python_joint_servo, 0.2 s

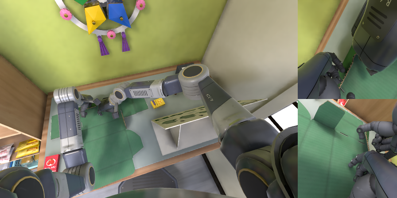R joints -9 69 -108 52 103 -29 -31, 449 182 865, 0 -1 -100, 12 99 -1, 52, tips 15 3 125, 15 97 124, 6 44 74, -10 40 66, -21 39 59. L joints 17 15 -7 93 0 -84 -21, 467 293 895, -24 21 -95, -96 11 27, 30, tips 16 -16 107, 16 -78 107, 6 -44 74, -10 -40 66, -21 -39 60. Torso joints 690. Base. Head -6 57. Camera 100 -6 1538, 54 -5 -84, -10 -99 0
right.servo_j([-0.158, 1.201, -1.891, 0.915, 1.794, -0.513, -0.538])
right.gripper.move(0.052)
right.move_thumb(0.015, 0.003, 0.125)
right.move_index(0.015, 0.097, 0.124)
right.move_middle(0.006, 0.044, 0.074)
right.move_ring(-0.010, 0.040, 0.066)
right.move_little(-0.021, 0.039, 0.059)
left.servo_j([0.296, 0.257, -0.123, 1.622, -0.006, -1.469, -0.373])
left.gripper.move(0.030)
left.move_thumb(0.016, -0.016, 0.107)
left.move_index(0.016, -0.078, 0.107)
left.move_middle(0.006, -0.044, 0.074)
left.move_ring(-0.010, -0.040, 0.066)
left.move_little(-0.021, -0.039, 0.060)
torso.move(0.690)
base.move(0.000, 0.000, 0.000)
head.move(-0.100, 0.999)

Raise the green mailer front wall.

right.servo_j([-0.142, 1.157, -1.887, 0.904, 1.797, -0.494, -0.592])
right.gripper.move(0.056)
right.move_thumb(0.017, -0.006, 0.124)
right.move_index(0.015, 0.085, 0.125)
left.servo_j([0.297, 0.252, -0.124, 1.601, -0.012, -1.475, -0.376])
left.gripper.move(0.029)
left.move_index(0.015, -0.077, 0.109)
torso.move(0.688)
